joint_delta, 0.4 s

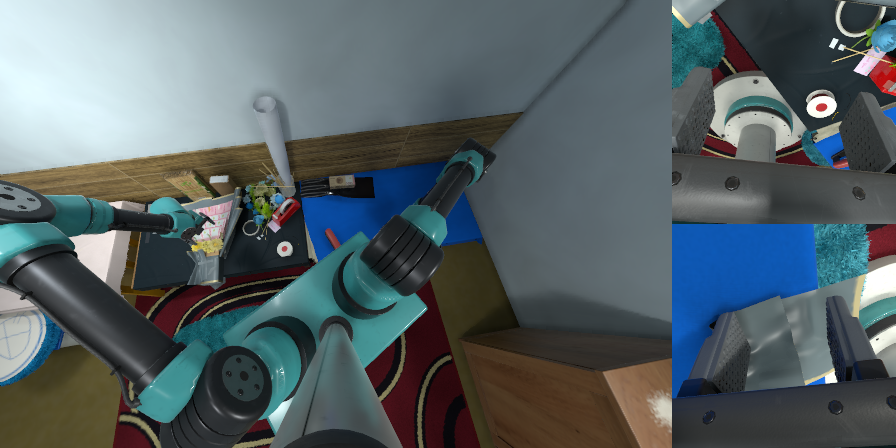R joints 79 82 89 84 -15 -43, 66 -528 26, -22 12 -97, -84 48 25, 58. L joints 8 64 112 -88 20 99, 593 216 299, 1 0 -100, 35 -94 1, 94. Camera 14 -34 1165, 29 -22 -93, -61 -79 0

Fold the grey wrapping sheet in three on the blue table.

R502508489507501491501 L500500500501500499500
